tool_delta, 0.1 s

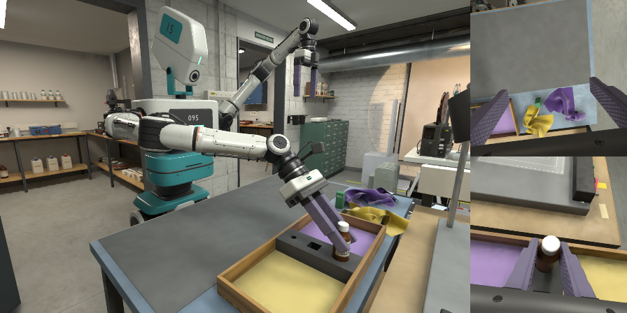R 234 281 439, 51 71 -49, -70 0 -72, 32. L 297 -61 992, 0 100 0, 70 0 72, 128. Base. Camera 364, 0 20 98, 100 1 0

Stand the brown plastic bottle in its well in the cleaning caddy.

R496500503500500500494 L500500500 B500500500
